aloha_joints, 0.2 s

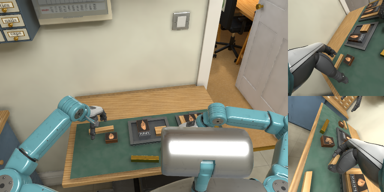R joints 104 47 -81 123 85 -62 17, 463 -85 924, 0 -1 -100, 48 88 -1, 37, tips 15 20 124, 21 61 123, 3 83 126. L joints 128 69 -89 113 94 -73 21, 520 281 1032, 0 0 -100, -90 43 0, 89, tips 15 5 125, 21 -99 126, 4 -99 125. Torso joints 181. Camera -155 171 1729, 77 -10 -63, -15 -99 -3
[2.239, 1.200, -1.556, 1.964, 1.649, -1.278, 0.371, 0.93, 0.015, 0.005, 0.125, 0.021, -0.099, 0.126, 0.004, -0.099, 0.125, 1.816, 0.828, -1.414, 2.154, 1.475, -1.085, 0.298, 0.39, 0.015, 0.020, 0.124, 0.021, 0.061, 0.123, 0.003, 0.083, 0.126, 0.181]

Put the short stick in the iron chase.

[2.239, 1.200, -1.556, 1.964, 1.649, -1.278, 0.371, 0.94, 0.015, 0.005, 0.125, 0.021, -0.099, 0.126, 0.004, -0.099, 0.125, 1.823, 0.827, -1.408, 2.152, 1.486, -1.092, 0.297, 0.23, 0.015, 0.046, 0.116, 0.021, 0.061, 0.124, 0.005, 0.057, 0.120, 0.181]
